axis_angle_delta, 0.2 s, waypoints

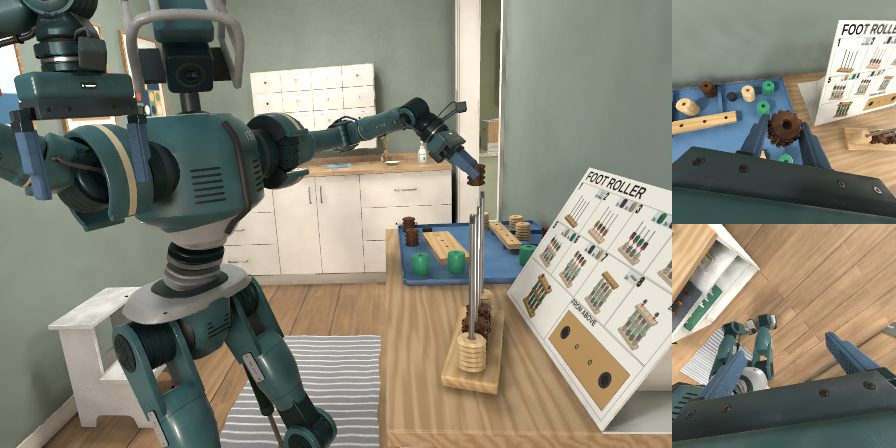R 259 -326 345, 0 0 -100, 0 -100 0, 110. L 454 456 244, 73 6 -68, 8 -100 0, 40. Base. Camera 807 -593 408, -57 78 -25, 81 58 -7

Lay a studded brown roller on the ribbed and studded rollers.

right position: 0.0 0.0 0.0
left position: 2.7 -8.1 3.9; rotation: -0.74 0.00 0.68 0.3; gripper: 3.0
base: 0.0 0.0 0.0
